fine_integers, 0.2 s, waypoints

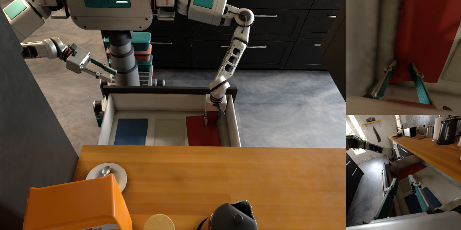R 431 31 1035, 23 90 -36, 97 -26 -2, 36. L 440 516 724, 0 -1 -100, 0 -100 1, 42. Camera 1275 317 1791, -63 -1 -77, -1 100 0
43139,3087,103539,-17028,-12954,-11481,3613,43983,51588,72437,31366,-26,38,4188

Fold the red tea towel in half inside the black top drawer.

43135,3158,103467,-17038,-12946,-11468,3612,43903,52711,72325,31414,120,88,2659
